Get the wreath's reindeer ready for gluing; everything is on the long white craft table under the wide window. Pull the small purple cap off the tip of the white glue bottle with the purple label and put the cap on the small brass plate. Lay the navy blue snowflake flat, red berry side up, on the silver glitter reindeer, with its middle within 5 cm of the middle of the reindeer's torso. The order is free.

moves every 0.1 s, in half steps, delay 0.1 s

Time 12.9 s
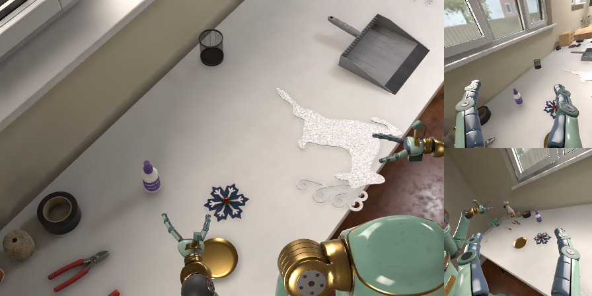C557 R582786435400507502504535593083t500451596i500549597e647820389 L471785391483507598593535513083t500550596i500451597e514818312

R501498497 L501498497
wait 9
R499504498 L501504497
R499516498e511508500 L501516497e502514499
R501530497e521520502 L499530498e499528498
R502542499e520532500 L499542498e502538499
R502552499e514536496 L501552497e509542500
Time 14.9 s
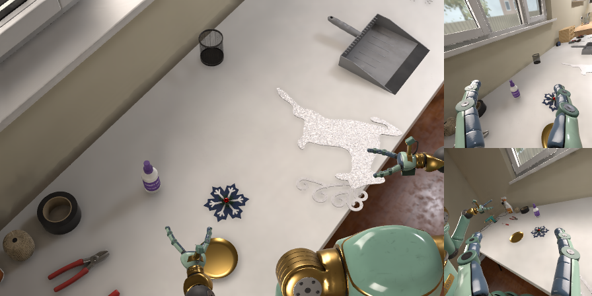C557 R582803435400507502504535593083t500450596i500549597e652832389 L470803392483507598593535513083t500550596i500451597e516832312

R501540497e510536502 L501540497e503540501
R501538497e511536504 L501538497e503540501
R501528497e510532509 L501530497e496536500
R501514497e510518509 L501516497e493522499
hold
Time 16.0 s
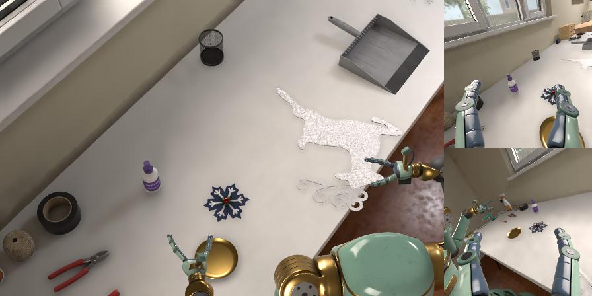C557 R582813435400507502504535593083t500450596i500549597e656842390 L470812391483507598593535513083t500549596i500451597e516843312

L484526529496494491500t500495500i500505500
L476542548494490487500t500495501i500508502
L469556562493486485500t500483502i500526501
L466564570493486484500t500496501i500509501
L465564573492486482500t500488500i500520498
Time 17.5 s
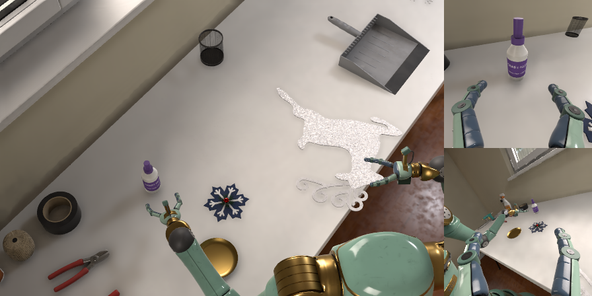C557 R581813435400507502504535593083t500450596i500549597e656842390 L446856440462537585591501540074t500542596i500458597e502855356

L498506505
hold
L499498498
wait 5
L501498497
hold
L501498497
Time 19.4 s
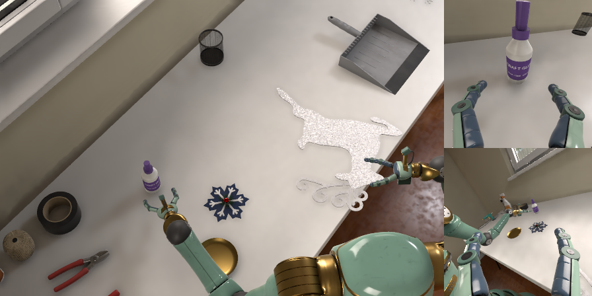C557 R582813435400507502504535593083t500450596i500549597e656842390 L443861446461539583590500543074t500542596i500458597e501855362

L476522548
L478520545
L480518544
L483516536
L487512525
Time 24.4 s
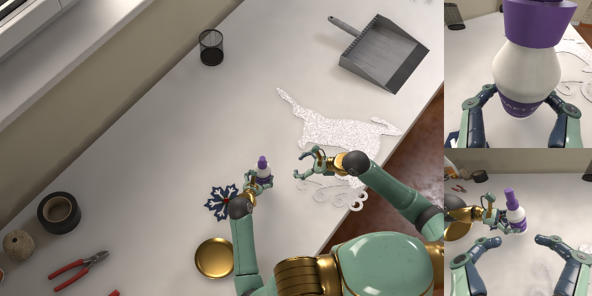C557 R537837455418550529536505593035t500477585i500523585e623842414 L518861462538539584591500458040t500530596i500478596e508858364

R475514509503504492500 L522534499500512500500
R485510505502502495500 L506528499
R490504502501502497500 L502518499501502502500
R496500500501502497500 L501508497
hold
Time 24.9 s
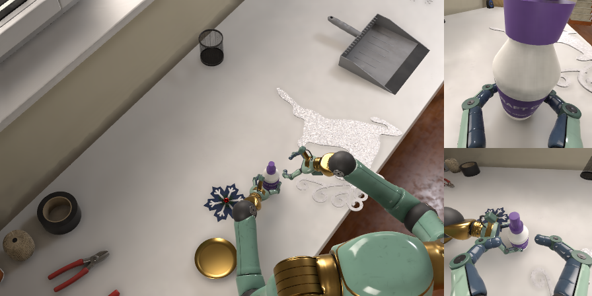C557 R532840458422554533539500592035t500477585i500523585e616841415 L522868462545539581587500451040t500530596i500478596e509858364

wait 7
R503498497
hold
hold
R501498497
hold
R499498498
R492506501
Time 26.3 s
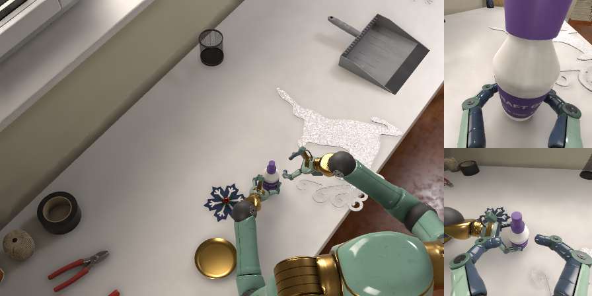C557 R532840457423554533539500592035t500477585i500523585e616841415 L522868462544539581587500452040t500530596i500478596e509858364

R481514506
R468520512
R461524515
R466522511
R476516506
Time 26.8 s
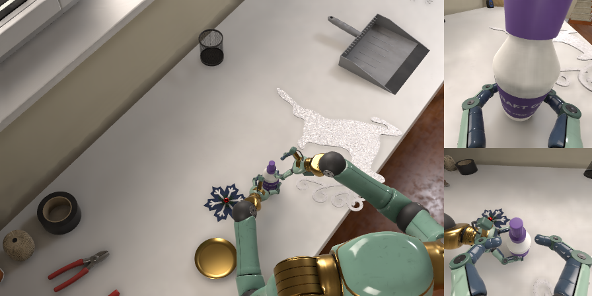C557 R525845460423554533539500592035t500477585i500523585e610841415 L522868462544539581587500452040t500530596i500478596e509858364

R488510503
hold
hold
R501498497
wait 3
Rt500503500i500495500
hold
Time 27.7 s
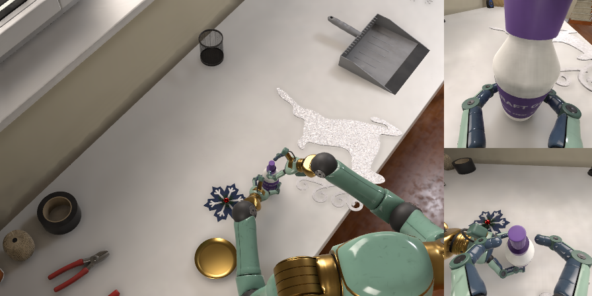C557 R522847461423554533539500592035t500477585i500523585e607841415 L522868462544539581587500452040t500530596i500478596e509858364

Rt500503500i500495500
Rt500503500i500495500
Ri500495500
Rt500503500i500495500
Rt500503500i500495500
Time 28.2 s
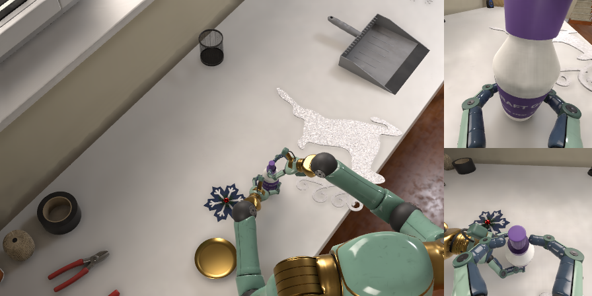C557 R522847461423554533539500592023t500482585i500516585e607841415 L522868462544539581587500452040t500530596i500478596e509858364

Rt500503500i500495500
Rt500503500i500495500
Rt500504500i500500499
Rt500504499
Rt500502498i500494497
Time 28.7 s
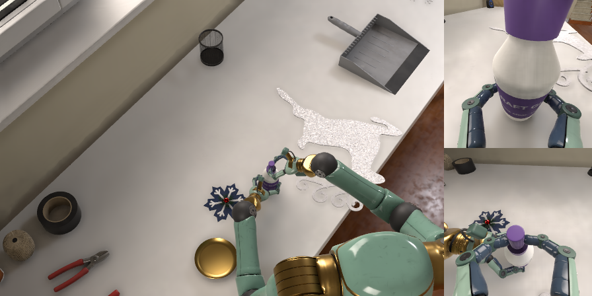C557 R522847461423554533539500592014t500486585i500511585e607841415 L522868462544539581587500452040t500530596i500478596e509858364

Rt500506495i500485491
Rt500510493i500479485
R502496499t500512492i500480485
R502490499t500513491i500479484
R501482497
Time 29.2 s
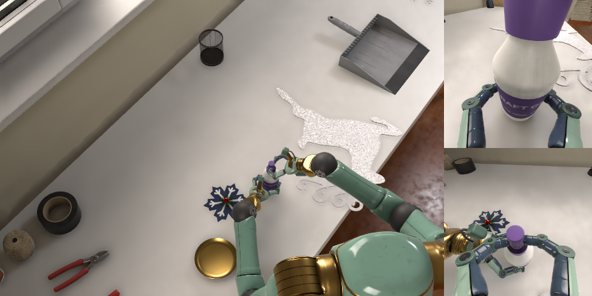C557 R522847461423554533539500592013t500487584i500510585e607841415 L522868462544539581587500452040t500530596i500478596e509858364

R501470497
R501464497
R501454497t500512492i500481486
R502444499t500508495i500486491
R502438499i500487491
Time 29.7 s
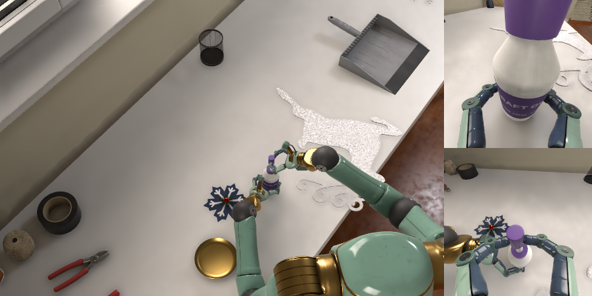C557 R522838461423554533539500592012t500487585i500510586e606838417 L522868462544539581587500452040t500530596i500478596e509858364

R503446497e496474521
R503458497
R504474498
R502488499
hold
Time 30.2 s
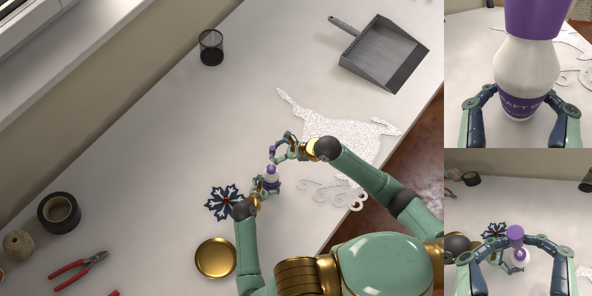C557 R522827461423554533539500592012t500487585i500510586e605833422 L522868462544539581587500452040t500530596i500478596e509858364

hold
hold
L499488498500498500500
L492474497500492500500
L475458498500486500500
L455450498500480500500
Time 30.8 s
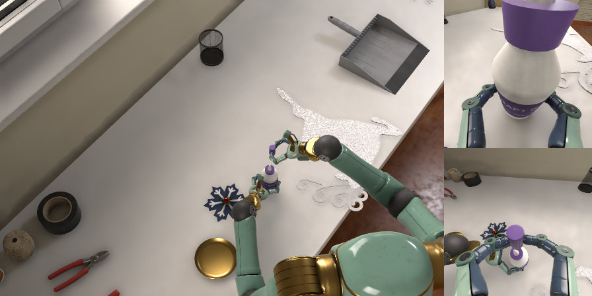C557 R522827461423554533539500592012t500487585i500510586e605833422 L521866462542539582589500454040t500530596i500478596e509858364

L434460499500476500500
L419478499500474500500
L410490501500472500500
L408494500500472500500
L410498499500474500500
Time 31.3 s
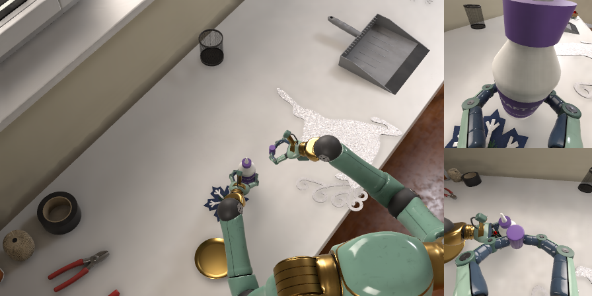C557 R522827461423554533539500592012t500487585i500510586e605833422 L502859462524539589597500474040t500530596i500478596e505857363

L410498499500474500500
L410496499500472500500
L410496499500472500500
L410498499501472502500
L410498501501474502500
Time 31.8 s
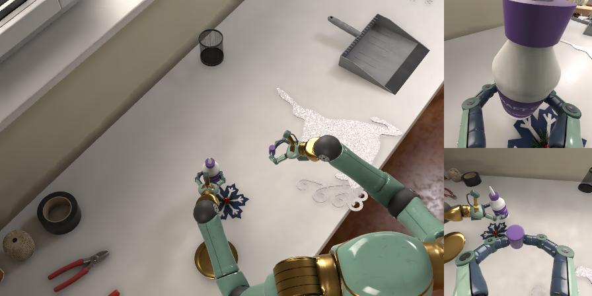C557 R522827461423554533539500592012t500487585i500510586e605833422 L476859462501540592600499499040t500530596i500478596e501855365

L410498501500474500500
L410496499500472500500
L410496499500472500500
L412500500500474500500
L421514500500474500500
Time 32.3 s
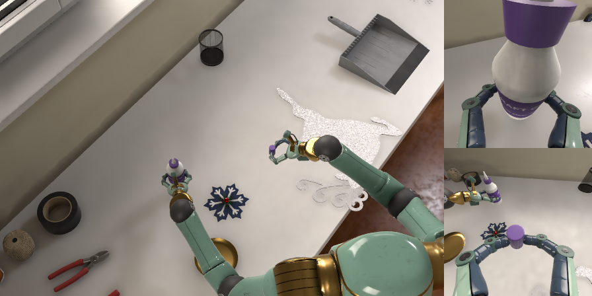C557 R522827461423554533539500592012t500487585i500510586e605833422 L451859462478539589597499524040t500530596i500478596e496851372

L434528499500476500500
L458534499500482500500
L481532497501488502500
L497526497
L501516497500498500500
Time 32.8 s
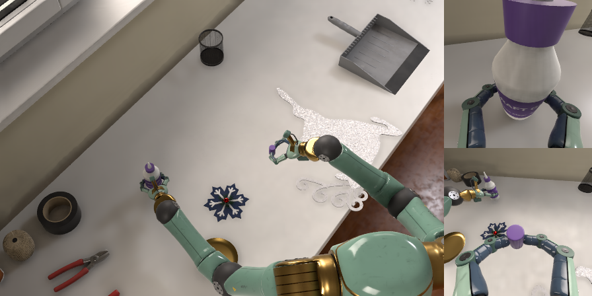C557 R522827461423554533539500592012t500487585i500510586e605833422 L435866462462539584591499542040t500530596i500478596e494847378

L502506499
L504500498
L504500498
hold
L502496499
hold
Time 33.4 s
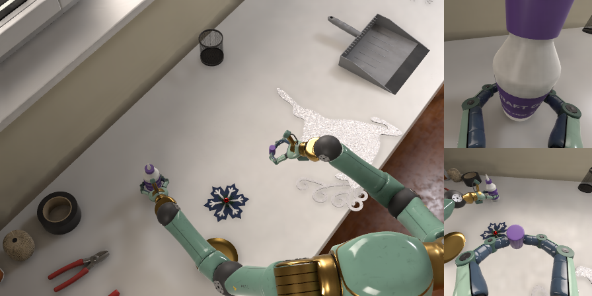C557 R522827461423554533539500592012t500487585i500510586e605833422 L435868462461539583590499543040t500530596i500478596e494847379

hold
L503498497
Lt500481496i500527489
R497498488500498500500 Lt500492499i500512497
R488496477500496500500 Lt500501500i500499500
R471500456500492500500 Lt500503500i500497500
R458508436500488500500 Lt500504500i500496500
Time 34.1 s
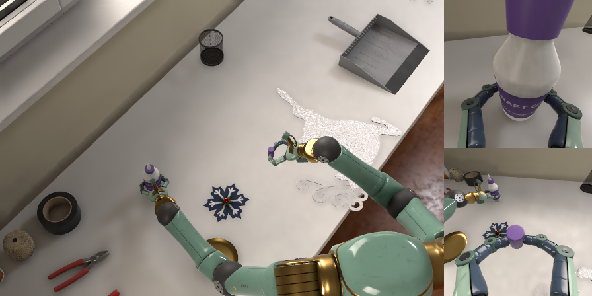C557 R520827459422554532538500592012t500487585i500510586e604833421 L435868462461539583590499543043t500531596i500477596e494847379

R450522424500486500500 Lt500513500i500483500
R446536419501484502500 Lt500513500i500482500
R446546419501484502500 L507492490t500506500
R450554422500484500500 L514488478i500494500
R450556422500484500500 L523480454
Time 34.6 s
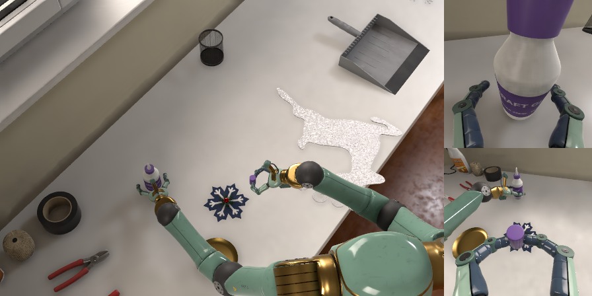C557 R507835440418554522526500597012t500487585i500510586e597839415 L435868462461539583590499543074t500544596i500460597e494847378

R450556422500484500500 L528468430
R450558424500484500500e471514469 L517460411
R451560425500484500500e471510469 L500458402
R453562429498484501500e470510467 L479462400
R457562434499486503500e470508467 L467464401
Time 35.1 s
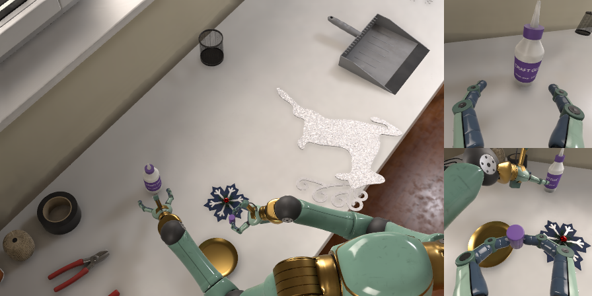C557 R493851419416554509511500599012t500487585i500510586e589844405 L439860443461539583590499543075t500543596i500457597e498854360

R464560444501486502500 L465466406
R471558454500488500500 L465468413
R480548470500490500500 L472476433
R489536481e487496495 L483484457
R498518490e493494503 L493492479
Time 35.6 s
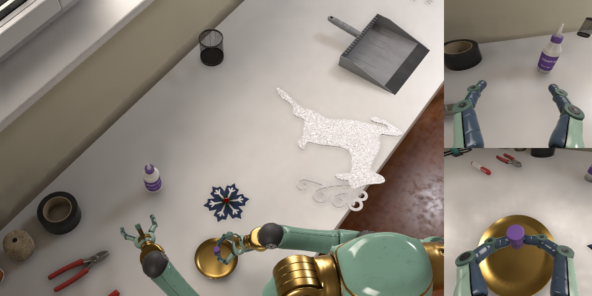C557 R483867405416554499499501600012t500487585i500510586e582845398 L430853419461539583591499543075t500543596i500457597e494849343

R500504496500498500500e497496503 L500496491
Re496498502
R502498499
hold
hold
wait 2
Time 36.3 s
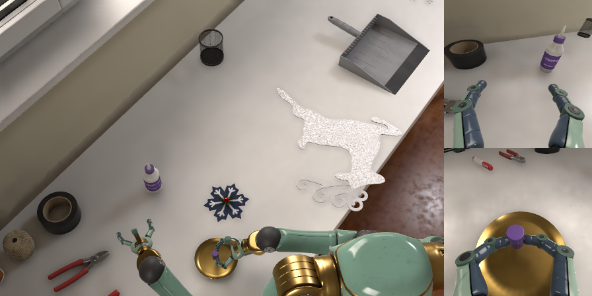C557 R482870404416554498497500600012t500487585i500510586e581845398 L429852417461539583591499543075t500543596i500457597e493849341

hold
R502506499
R502514499500502500500
R502518499
R502518499e497494503
R502510499503500501500e496494506
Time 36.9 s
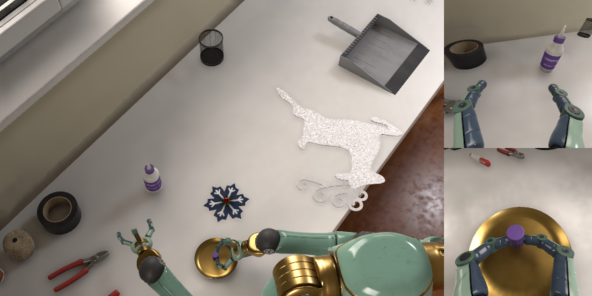C557 R482873405416554498498501600012t500487585i500510586e581845398 L429852417461539583591499543075t500543596i500457597e493849341

Re499496503 L503498501
hold
Rt500509495i500485489
Rt500507496i500488492
R504498498t500502499i500495498
R504496498t500499500i500501500
R501494497t500497500i500503500
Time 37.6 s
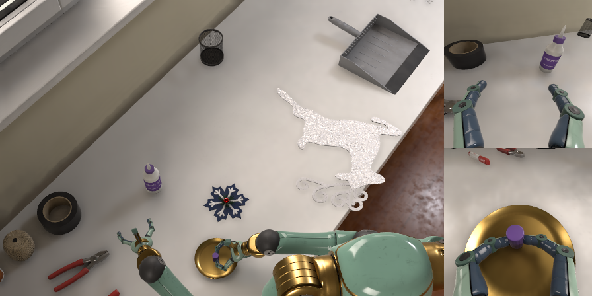C557 R482874405415553499498500600012t500486585i500509586e581845398 L429852417461539583591499543075t500543596i500457597e493849341

R501492497t500495500i500506500
R505486498t500489499i500513499
R513476501t500493500i500511499
R522458505i500507499
R531446515500502500500t500501500
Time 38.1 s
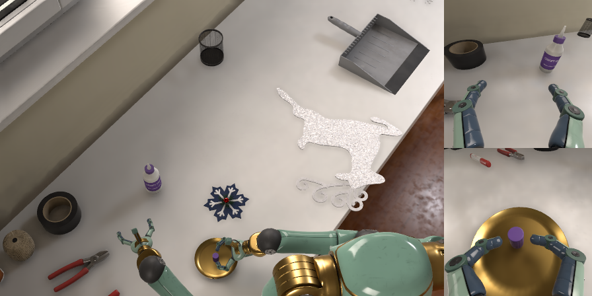C557 R483871405416553499498500600033t500477584i500520585e583845399 L429852417461539583591499543075t500543596i500457597e493849341

R535462539500514500500
R536484565500526500500
R533498579499532503500e521506508
R530506583501534502500
R530510583501534502500
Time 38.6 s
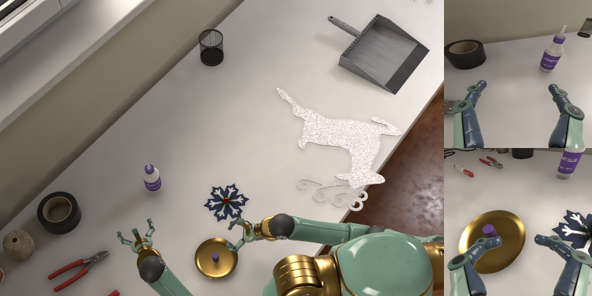C557 R491864418416553512514500599034t500478584i500522585e590847402 L429852417461539583591499543075t500543596i500457597e493849341

R530512581500532500500
R527512575500530500500
R523510566501528502500
R517506547501520502500
R510502526500512500500
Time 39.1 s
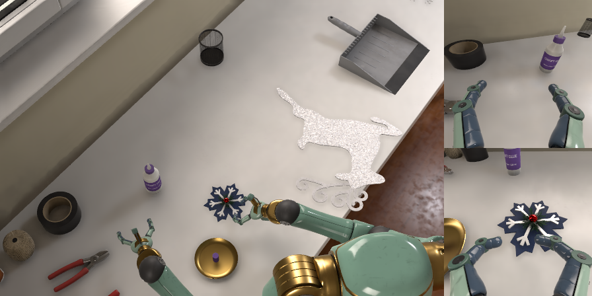C557 R498867440423552536542500591034t500478584i500522585e591848402 L429852417461539583591499543075t500543596i500457597e493849341

R505498511
R503498503500502500500
hold
R502498499
hold
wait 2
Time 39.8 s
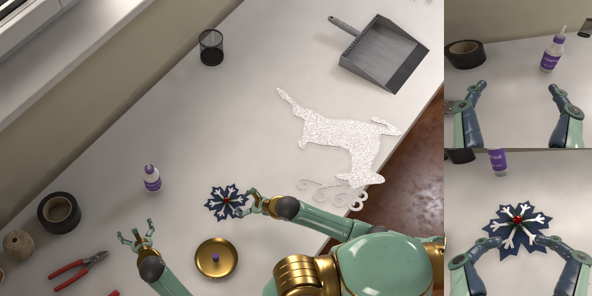C557 R500868444425553540547500588034t500478584i500522585e590847402 L429852417461539583591499543075t500543596i500457597e493849341

R493504503
R481512511
R468522517501500502500
R461526520
R466520517
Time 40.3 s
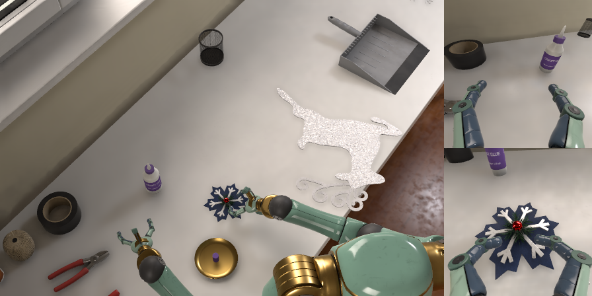C557 R494872447424552540547500588034t500478584i500522585e585844402 L429852417461539583590499543075t500543596i500457597e493849341

R476514511e462460513
R489506505e477472512
R499500503e490484507
R502498499e495492502
Re496496502
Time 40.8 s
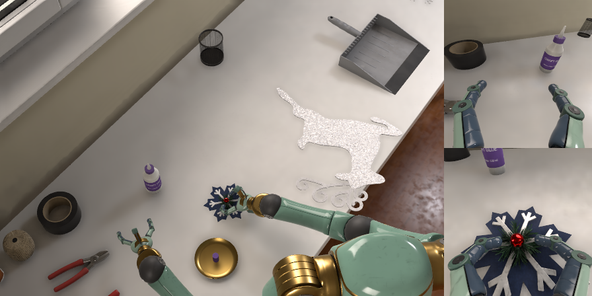C557 R489875450424552540547500588034t500478584i500522585e577837404 L429852417461539583590499543075t500543596i500457597e493849341

hold
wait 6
Rt500505500i500495500
hold
Ri500495500
Rt500502500i500495500
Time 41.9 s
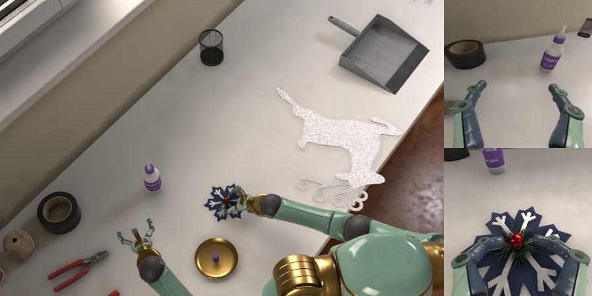C557 R489875450424552540547500588028t500481584i500519585e577837405 L429852417461539583591499543075t500543596i500457597e493849341

Ri500495500
Rt500502500i500495500
Rt500503500i500495500
Rt500503500i500495500
Rt500504500i500495500
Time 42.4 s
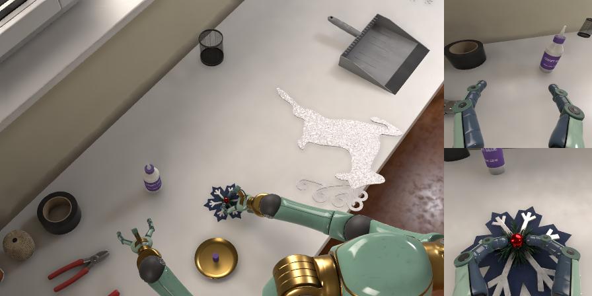C557 R489875450424552540547500588017t500484584i500513585e577837405 L429852417461539583591499543075t500543596i500457597e493849341

Ri500495500
Rt500501499i500497498
Rt500503497i500492495
Rt500507495i500489492
hold
Rt500508496i500488493
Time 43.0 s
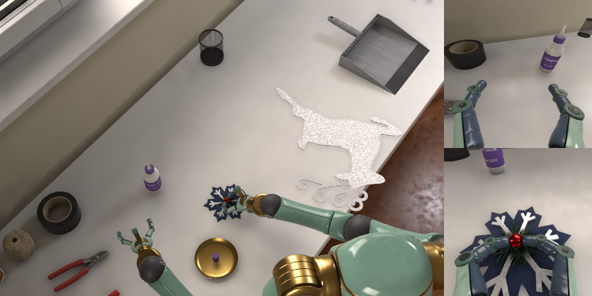C557 R489875450424552540547500588012t500487584i500509584e577837405 L429852417461539583591499543075t500543596i500457597e493849341

hold
hold
R508486499500502500500
R514474502500504500500
R528456514502508499500
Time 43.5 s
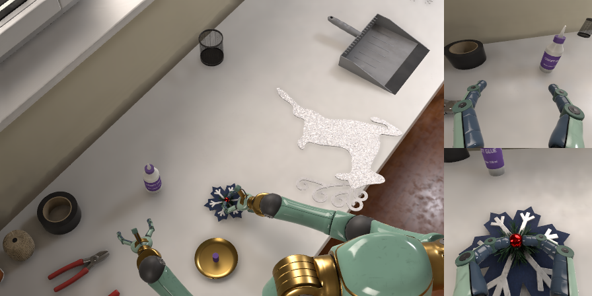C557 R490873450425552541548500588011t500487584i500509585e578837405 L429852417461539583591499543075t500543596i500457597e493849341

R544446524502512499500
R564456535501514502500
R581474545501516502500e562516521
R588488550500516500500e564512522
R589494552500516500500e560510517
